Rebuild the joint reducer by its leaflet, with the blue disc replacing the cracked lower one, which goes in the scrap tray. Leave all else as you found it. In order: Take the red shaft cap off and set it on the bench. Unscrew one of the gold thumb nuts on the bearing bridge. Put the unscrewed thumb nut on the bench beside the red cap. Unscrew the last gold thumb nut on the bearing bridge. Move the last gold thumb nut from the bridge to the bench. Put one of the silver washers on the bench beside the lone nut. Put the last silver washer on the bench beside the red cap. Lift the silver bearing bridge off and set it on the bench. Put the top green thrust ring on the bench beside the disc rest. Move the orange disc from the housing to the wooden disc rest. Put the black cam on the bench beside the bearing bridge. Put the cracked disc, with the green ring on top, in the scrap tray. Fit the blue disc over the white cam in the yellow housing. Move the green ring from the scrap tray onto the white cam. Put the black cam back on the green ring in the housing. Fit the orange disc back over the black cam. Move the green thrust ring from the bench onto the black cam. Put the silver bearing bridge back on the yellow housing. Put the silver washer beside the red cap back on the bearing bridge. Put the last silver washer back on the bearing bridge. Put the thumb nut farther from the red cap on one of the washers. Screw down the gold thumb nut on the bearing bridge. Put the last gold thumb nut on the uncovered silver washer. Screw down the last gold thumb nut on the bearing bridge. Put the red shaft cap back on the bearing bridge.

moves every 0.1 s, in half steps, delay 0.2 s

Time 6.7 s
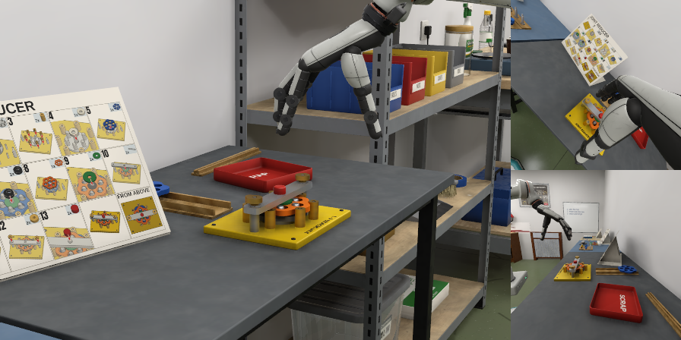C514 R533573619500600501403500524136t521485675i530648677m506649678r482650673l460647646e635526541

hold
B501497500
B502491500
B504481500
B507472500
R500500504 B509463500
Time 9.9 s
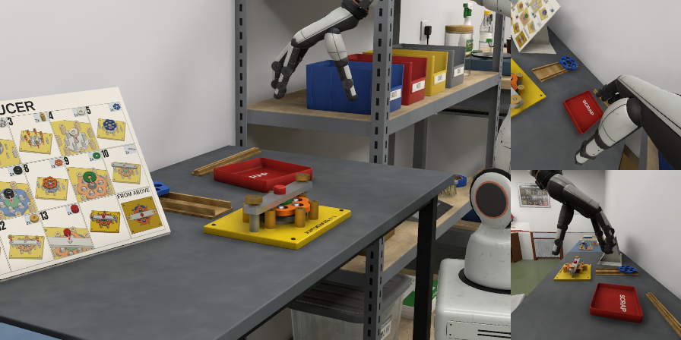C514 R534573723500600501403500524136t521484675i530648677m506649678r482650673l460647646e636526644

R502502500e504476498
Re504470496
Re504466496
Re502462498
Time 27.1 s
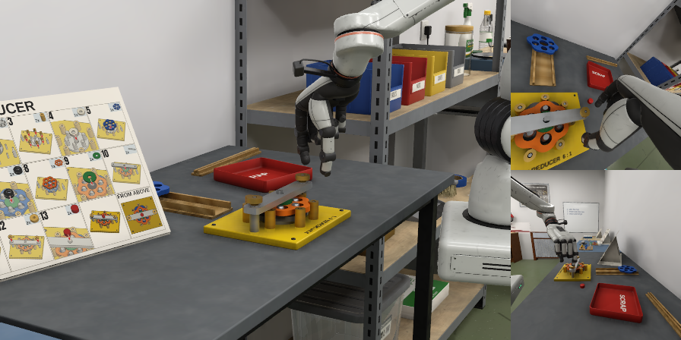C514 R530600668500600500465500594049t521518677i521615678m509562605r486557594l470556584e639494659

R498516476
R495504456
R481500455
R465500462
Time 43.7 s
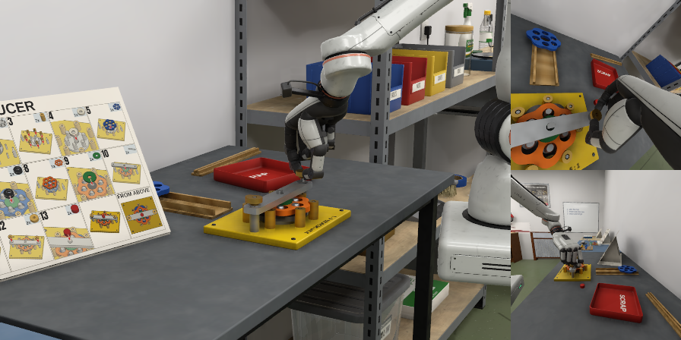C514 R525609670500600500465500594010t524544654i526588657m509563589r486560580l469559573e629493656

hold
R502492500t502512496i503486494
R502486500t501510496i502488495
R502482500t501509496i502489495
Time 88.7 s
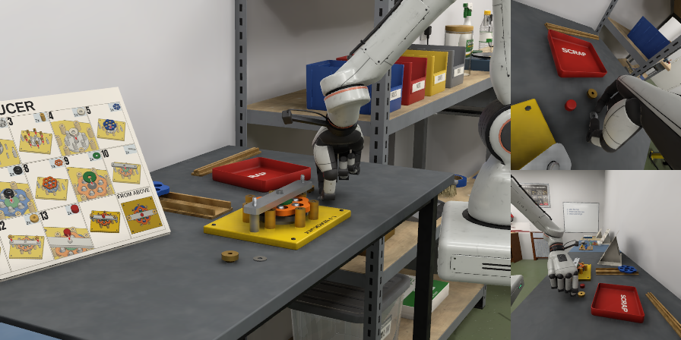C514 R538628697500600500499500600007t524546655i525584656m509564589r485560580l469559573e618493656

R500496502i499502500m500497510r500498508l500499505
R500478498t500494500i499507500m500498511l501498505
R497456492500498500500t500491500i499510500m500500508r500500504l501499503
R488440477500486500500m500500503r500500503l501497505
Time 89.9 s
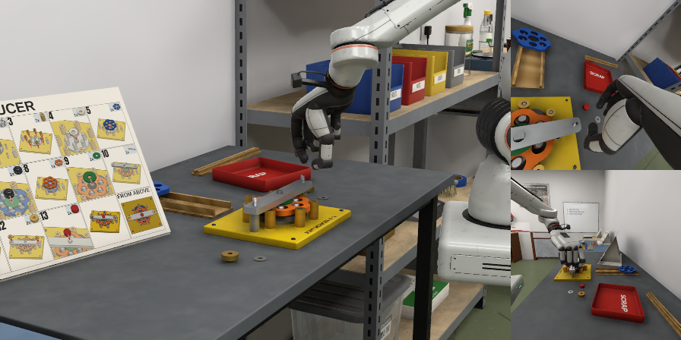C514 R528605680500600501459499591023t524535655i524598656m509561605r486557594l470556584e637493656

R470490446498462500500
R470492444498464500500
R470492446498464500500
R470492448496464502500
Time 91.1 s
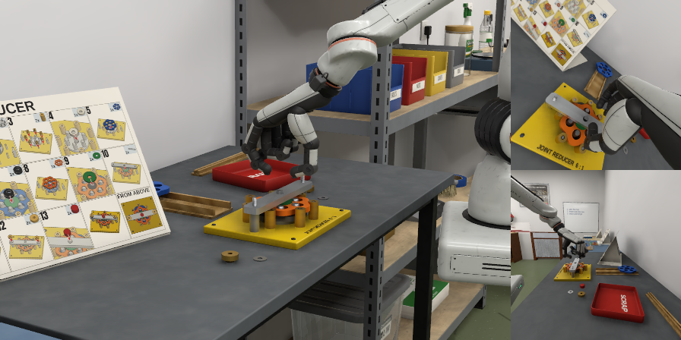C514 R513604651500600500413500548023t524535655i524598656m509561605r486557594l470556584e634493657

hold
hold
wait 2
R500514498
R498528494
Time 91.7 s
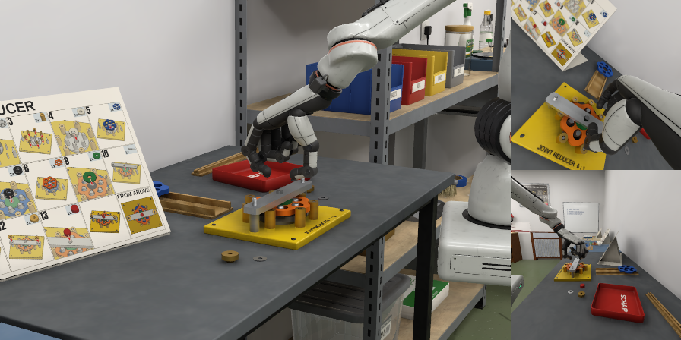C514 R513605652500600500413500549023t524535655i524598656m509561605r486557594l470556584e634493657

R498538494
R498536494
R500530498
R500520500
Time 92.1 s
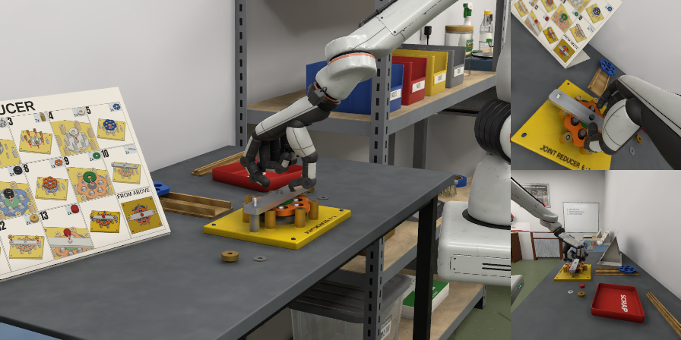C514 R512611650500600500413500549023t524535655i524598656m509561605r486557594l470556584e630493657

hold
hold
R502498502
hold
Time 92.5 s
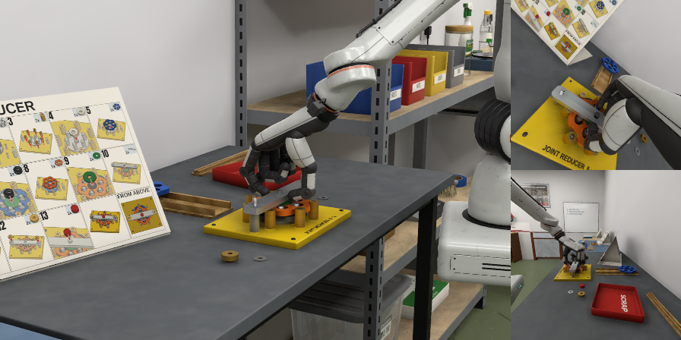C514 R512615650500600500413500549023t524535655i524598656m509561605r486557594l470556584e627493656

Rt500503500i500497500
Rt500506500i500495500
Ri500495500
Rt500499499i501495500
Rt500497499i501495500
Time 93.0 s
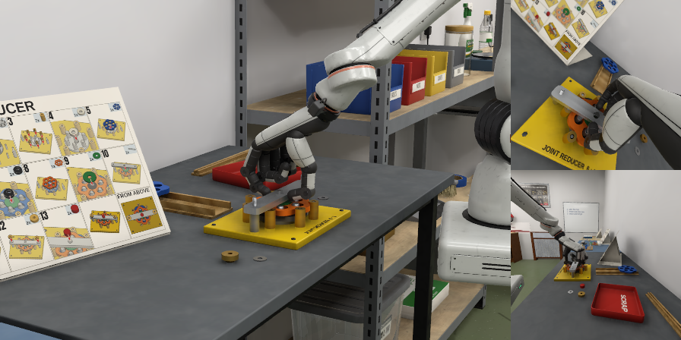C514 R512615650500600500413500549019t524538655i524595656m509561605r486557594l470556584e627493656

Ri501495500
Rt500504499i500498498m500500499r500500499
Rt500509498i500495497m500500496r500500496l500500496
Rt501512497i501492496m500500495l501500496
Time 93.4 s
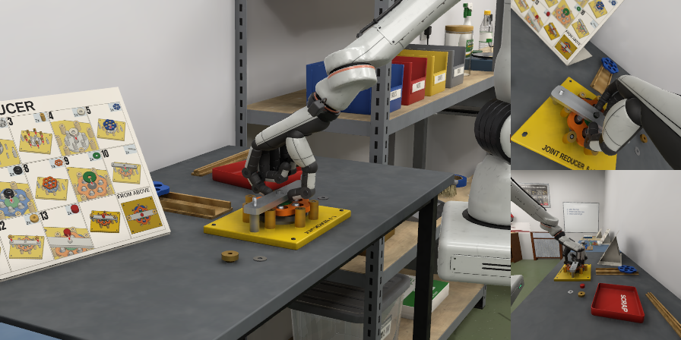C514 R512615650500600500413500549018t524536654i525590657m509561605r486557594l470556584e627493656

Rt501509497m500500495r500500496l501501496
Rt501510497i502490496m500500495r500500496l501501496
Rm500500496r500501496
Rm500500496r500501496l500501497
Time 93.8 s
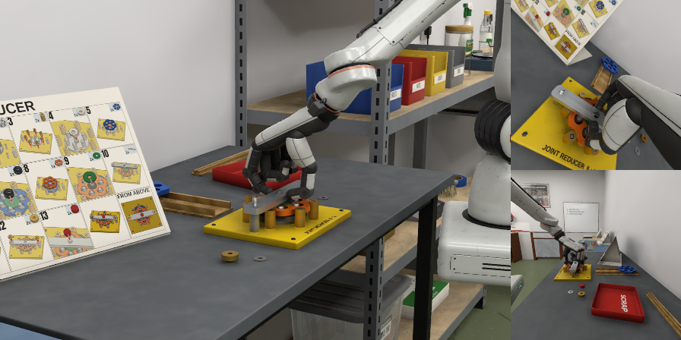C514 R512615650500600500413500549015t524540654i525590656m509561600r486557589l470556580e627493656

Rm500500496r500501496l500501497
R500494500m500500496r500501496l500501497
R500490500t501510497m500501496r500501496l500501497
R500488502
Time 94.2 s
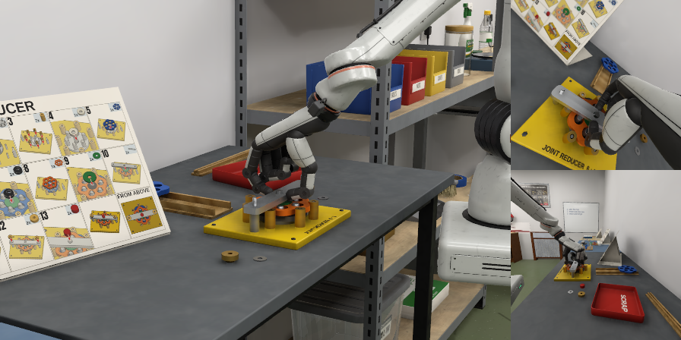C514 R512615650500600500413500549014t524540654i525590656m509562594r486558584l470558576e627493656

R500488502m500502498r499502498l500501498
R500488500
R500486500
R500486500
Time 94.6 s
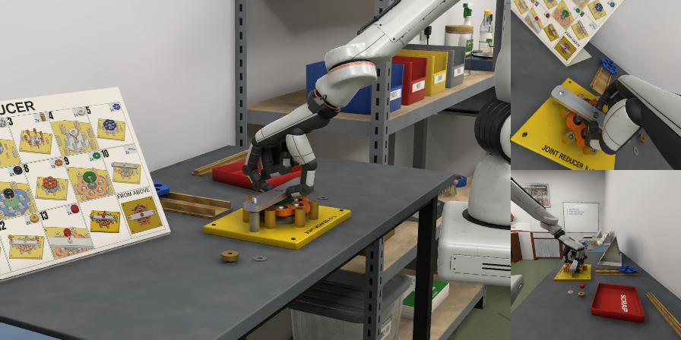C514 R512613650500600500413500549015t524540655i525589656m509563590r486559580l469559573e628493656

R500488502
R500488502
R500486500
R500486500
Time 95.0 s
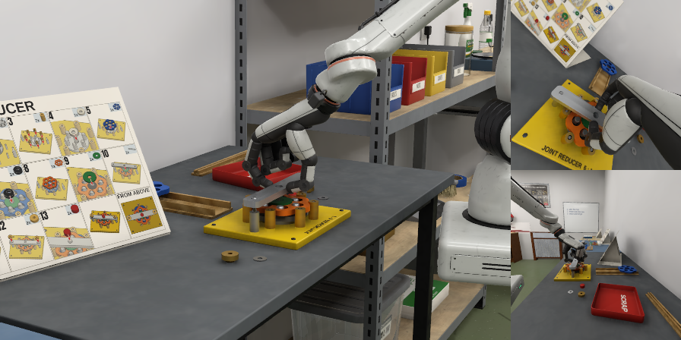C514 R512611650500600500413500549016t524540655i525589656m509564589r486560580l469559572e630493656

R500488500
R500488502
R500488502
R500488502
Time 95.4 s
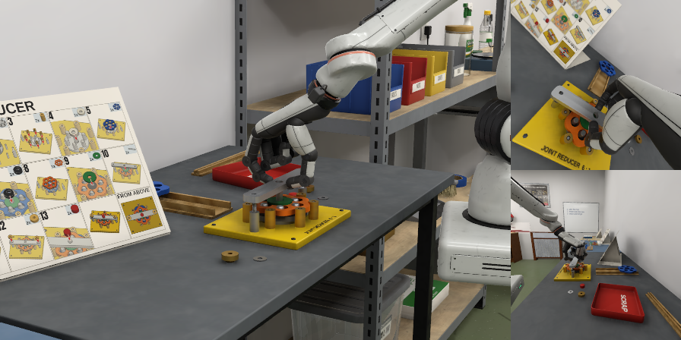C514 R512609650500600500413500549016t524540655i525589656m509564589r486560580l469559572e631493657

R502490500
R502492500
R502494502
R500496502
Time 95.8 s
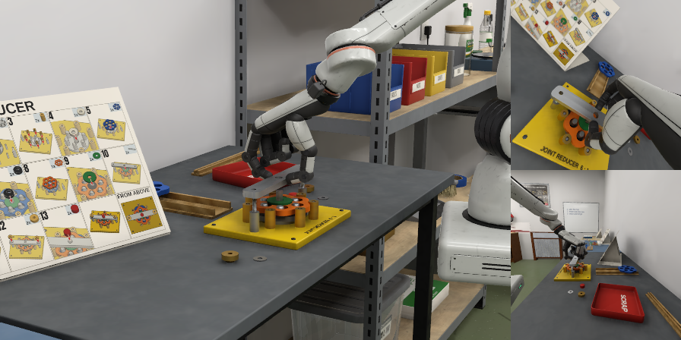C514 R512607650500600500413500549016t524540655i525589656m509564589r486560580l469559572e632493657

hold
R500496500
R495490492
R484486479
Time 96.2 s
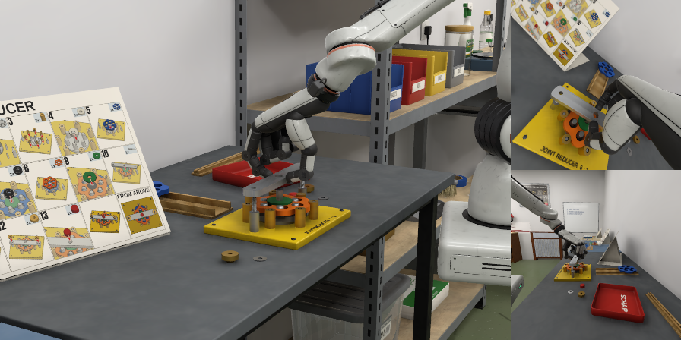C514 R512606650500600500413500549016t524540655i525589656m509564589r486560580l469559572e632493657

R469488460
R456494443
R445498430
R442500424
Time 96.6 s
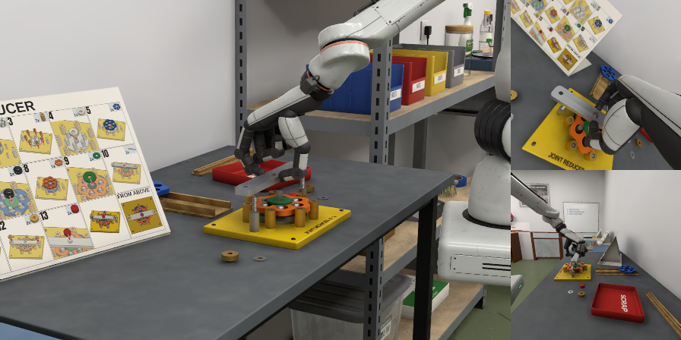C514 R507604644500600500413500549016t524540655i525589656m509564589r486560580l469559572e629493656

R440498420500500500500
R440498420
R438498420
R438500420
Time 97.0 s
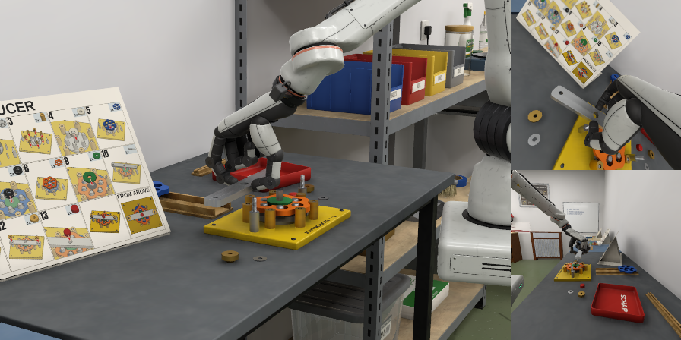C514 R494604627501600501413500549016t524540655i525589656m509564589r486560580l469559572e612494650

R442512426
R445528428
R449546434
R455558439
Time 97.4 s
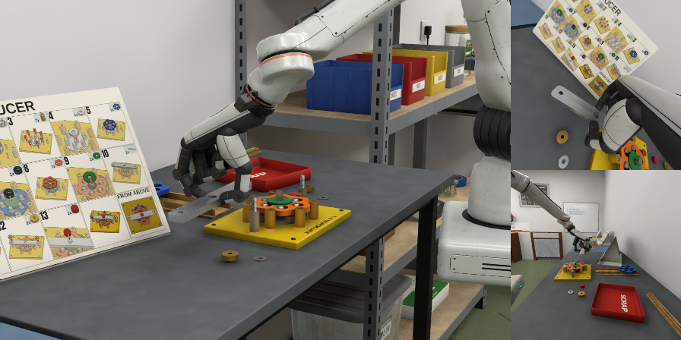C514 R480607610501600501413501549016t524540655i525589656m509564589r486560580l469559572e597498641

R462560449
R467554456
R478544474
R489538487
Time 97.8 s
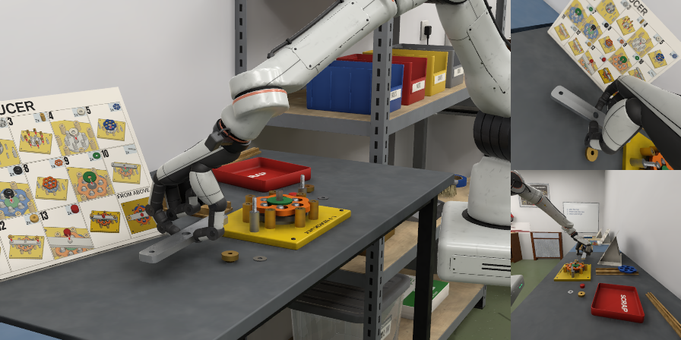C514 R470620596502600501413501549016t524540655i525589656m509564589r486560580l469559572e582508631

R498526498t500511496i501491497r500501499
R500516502
R502506504
hold
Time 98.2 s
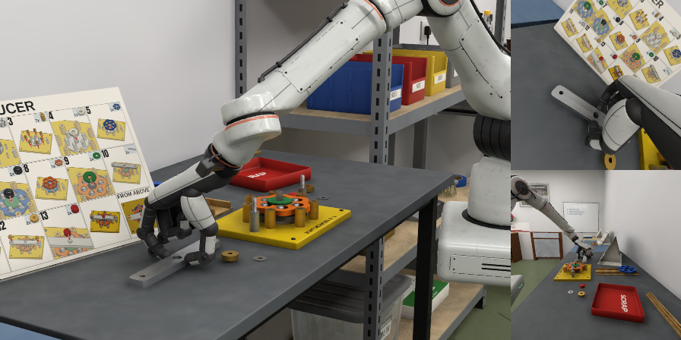C514 R467628593501600500413500549015t524540654i525590656m509564589r486561579l469559572e577513627

hold
Rt501505498i501495499
R502500502t500501500i500499500
Rt500499500i500501500
Rt500499500i500502500
Rt500498500i500503500
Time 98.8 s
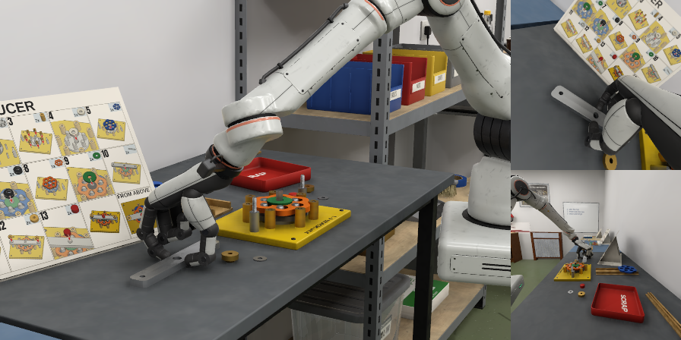C514 R467628593500600500413500549017t524539655i525590656m509564589r486561579l469559572e577513627

Rt500498500
Rt499494500i498509501m500499506r500498505l501498505
Rt499496500i498510501m500499508l500498504
Rt500499500i498509501m500500508r500498510l501497508
Ri499506501m499500508l501499504
Rm499499507r500499506
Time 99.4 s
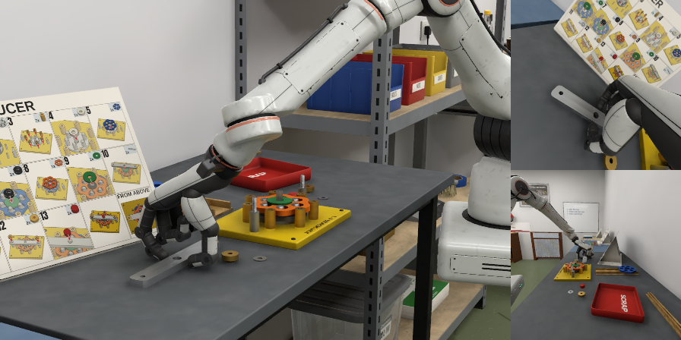C514 R467628593500600500413500549026t523533655i524597656m509563595r486559583l469558575e577513627

Rm500499505r500500503l500500502
Rr500500503
Ri499501501m500500501r500500502l500500502
Rm500500501l501500503
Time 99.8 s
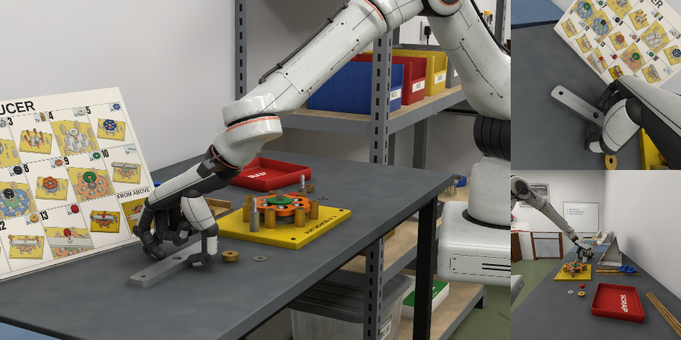C514 R467628593500600500413500549027t523534655i523601656m509562604r486557591l469556580e577513627

hold
Rt500498500i499502501
R504488502t499496503i498505505
R504468504i498505506
R513456515500502500500i499503504
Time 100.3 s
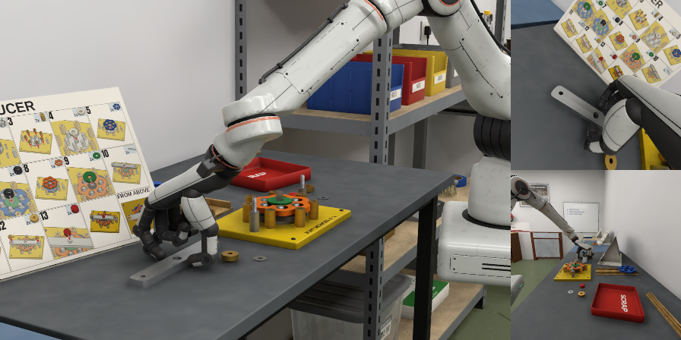C514 R467628593500600500413500549027t523533655i523601656m509562605r486557594l470556584e577513627

R524454530500508500500i500498499
R540460549500512500500
R551462562500516500500i500498498
R557462572500518500500
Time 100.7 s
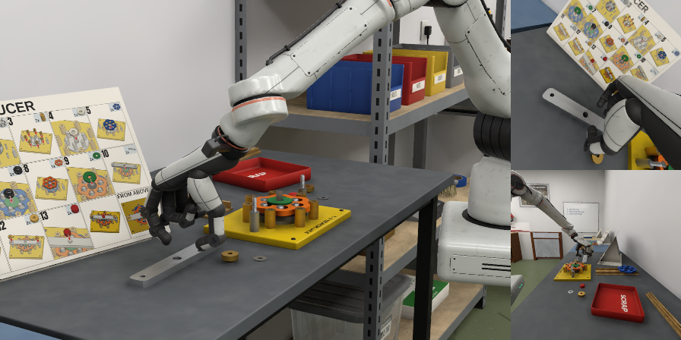C514 R471620598500600500415500552032t522530658i522605661m509562605r486557594l470556584e581509630

R559462572500520498500i500499500
R560464574502520498500
R560464574502520498500
R560466576502520498500
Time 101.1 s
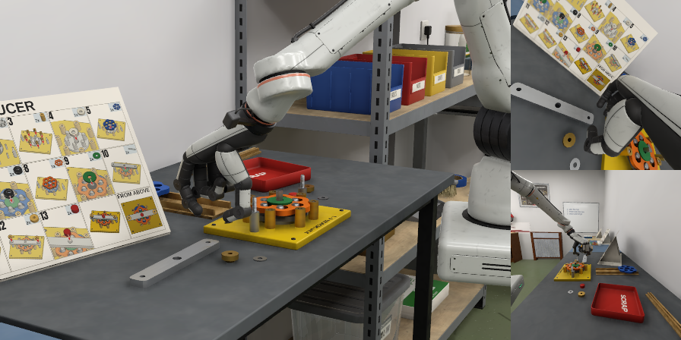C514 R483612613499600499423500563031t522530658i522603660m509562605r486557594l470556584e592501638

R562468578502520498500
R562474578502520498500
R562478578502520498500
R562482578502520498500
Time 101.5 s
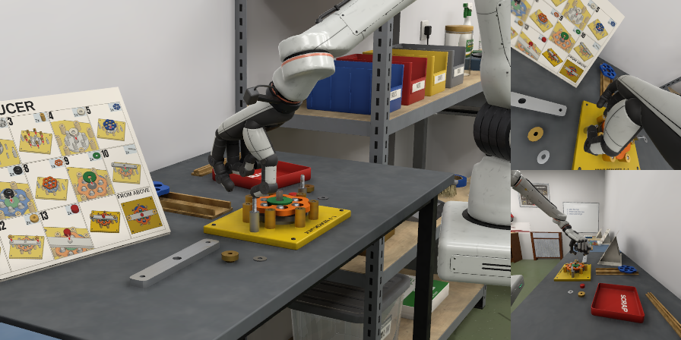C514 R496605629499600499433500574031t522530658i523603660m509562605r486557594l470556584e605495646

R562484576502520498500
R551490562502518498500
R540498549502514498500
R524512532502510498500
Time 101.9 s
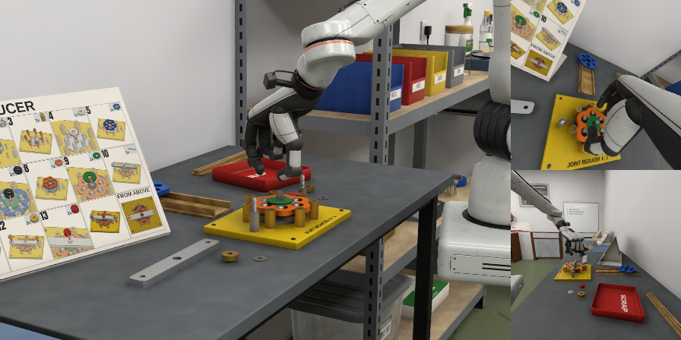C514 R509601645499600499444500583031t522530658i523603660m509562605r486557594l470556584e618493653

R511526515
R504524506
R500510502
hold
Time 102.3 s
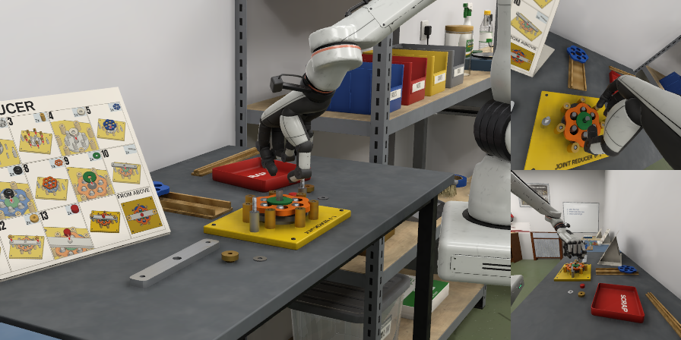C514 R513605650500600499449500586031t522530658i523603660m509562605r486557594l470556584e622493654

hold
hold
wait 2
R500512498
R498526496
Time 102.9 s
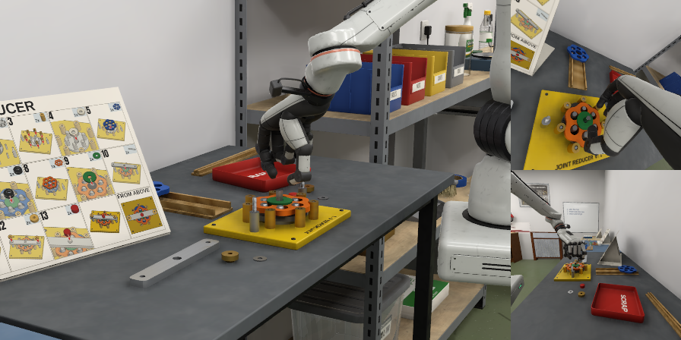C514 R513606650500600500449500586031t522530658i523603660m509562605r486557594l470556584e621493654

R498536498
R498536498
R500530500
R502520502
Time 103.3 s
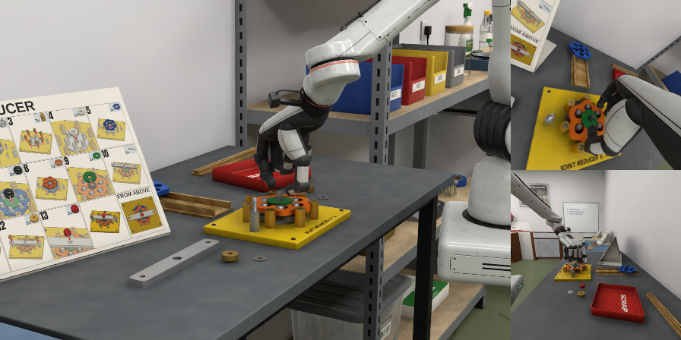C514 R513612649500600500449500586031t522530658i523603660m509562605r486557594l470556584e618493653

R502508502
hold
hold
R500504502t501505497i501495497
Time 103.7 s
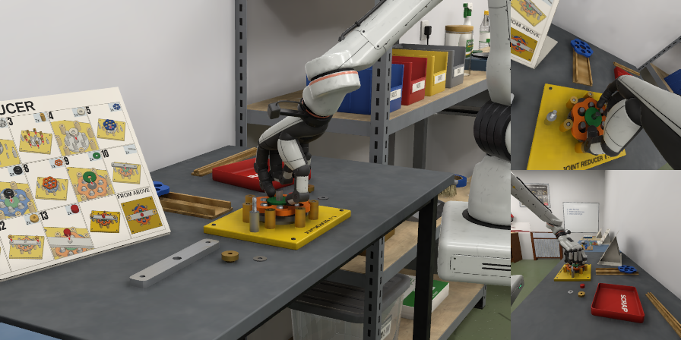C514 R512615649500600500449500586031t522530658i523603659m509562605r486557594l470556584e615493652

R500508502
Rt501504498
R502502500i501496500
Rt500497501i501495500
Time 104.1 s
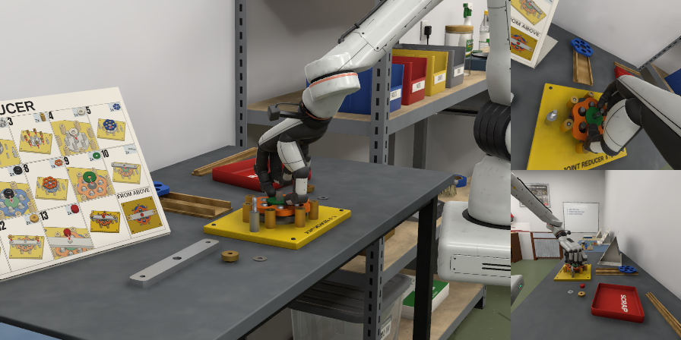C514 R512616649500600500449500586025t523534655i524598656m509562605r486557594l470556584e614493652

Rt500498501i500499500
Rt500502500i500498499m500500498r500500498l500500499
Rt500504500m500500496r500500496l500500497
Rt501506498i501496499m500500495r500500496l501500496
